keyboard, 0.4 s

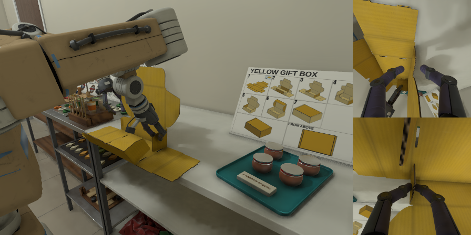R -75 322 700, 29 88 38, -79 0 61, 0, tips 0 -6 145, 0 7 145. L -270 281 911, 38 87 -30, 52 6 85, 34, tips 0 26 146, 0 -25 146. Base. Camera 1178, -1 33 94, 100 3 0

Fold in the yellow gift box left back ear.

L> d11 f27 s1 k1 e7 l1 x3 thumb 0 0 1 index 0 -2 1
